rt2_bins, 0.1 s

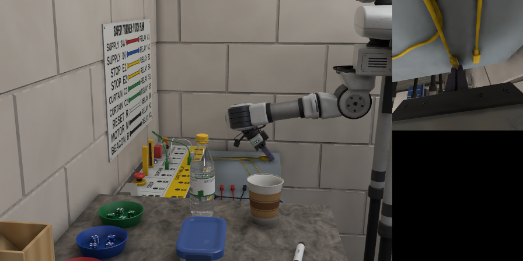R 521 -356 18, -61 -10 -79, 16 -99 0, 2. Base. Camera 363 1633 641, 23 -94 -25, -97 -24 0

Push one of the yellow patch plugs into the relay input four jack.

0 128 128 129 128 128 128 255 128 128 128
